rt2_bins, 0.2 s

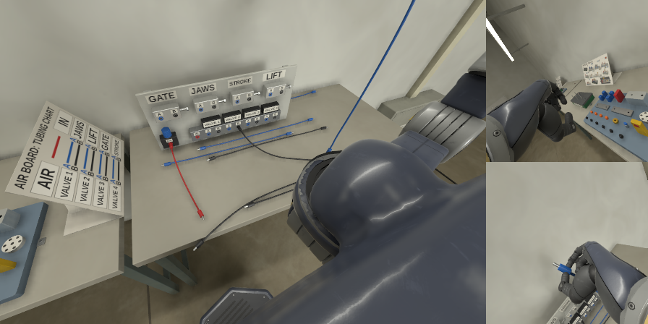R 269 -673 1527, 94 30 -18, 30 -95 0, 2, tips 19 34 106, 18 57 108, 6 45 63, -10 43 55, -22 42 51. L 482 414 1204, 47 32 -82, -67 -47 -57, 9, tips 18 -30 106, 18 -64 108, 7 -43 75, -10 -40 66, -22 -39 60. Base. Head -42 50. Camera 92 -51 1513, 48 -43 -77, -67 -74 0

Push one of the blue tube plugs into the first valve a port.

0 128 128 128 128 128 128 255 128 128 128 128 128 128 128 128 128 128 128 128 128 128 128 128 128 128 128 128 128 231 128 128 128 128 128 128 128 128 128 128 128 128 128 128 128 152 144 128 128 128
